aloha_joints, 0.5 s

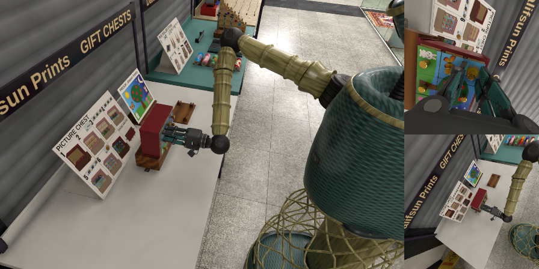R joints 101 43 41 128 -14 99 37, 734 -237 203, 97 -23 0, 0 0 100, 26. Torso joints 705. Base. Camera 622 647 987, -3 -75 -66, -100 0 5
[1.762, 0.754, 0.723, 2.231, -0.253, 1.730, 0.650, 0.23, 0.705, 0.000, 0.000, 0.000]

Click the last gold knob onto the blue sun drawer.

[1.753, 0.753, 0.719, 2.276, -0.256, 1.774, 0.647, 0.28, 0.705, 0.000, 0.000, 0.000]
